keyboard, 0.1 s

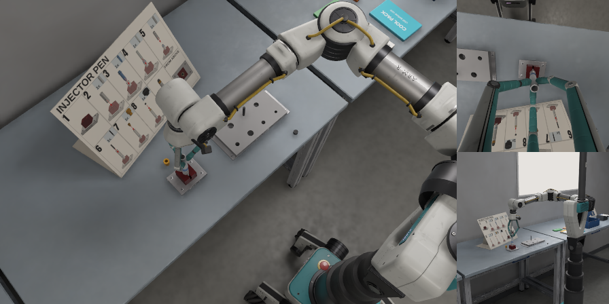R -119 1074 450, -5 100 -3, -95 -6 -31, 12, tips 0 -9 198, 12 7 199, -12 7 199. Base. Camera 1208, 0 92 40, 100 0 0

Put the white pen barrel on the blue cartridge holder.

> f3 x1
